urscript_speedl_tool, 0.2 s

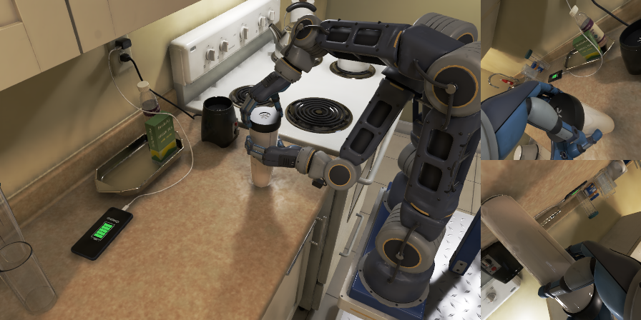R 53 547 752, -39 -1 92, -92 0 -39, 64, tips 12 1 106, 18 78 107, 3 77 105, -11 77 102. L 48 476 760, 0 100 1, 95 0 30, 71, tips 11 6 104, 19 -75 106, 4 -79 106, -10 -78 102. Camera 686, -1 63 78, 100 1 0

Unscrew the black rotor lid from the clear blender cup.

speedl(in_tool([0.000, 0.000, 0.000, 0.00, 0.00, 0.00]), a=5) # right
rq_move(100) # right
set_thumb([0.000, 0.000, 0.000]) # right
set_index([0.000, 0.000, 0.000]) # right
set_middle([0.000, 0.000, 0.000]) # right
set_ring([0.000, 0.000, 0.000]) # right
speedl(in_tool([-0.008, -0.009, -0.002, -0.01, -0.01, -1.32]), a=5) # left
rq_move(79) # left
set_thumb([0.008, 0.005, 0.000]) # left
set_index([0.000, 0.000, 0.000]) # left
set_middle([0.000, 0.000, 0.000]) # left
set_ring([0.000, 0.000, 0.000]) # left
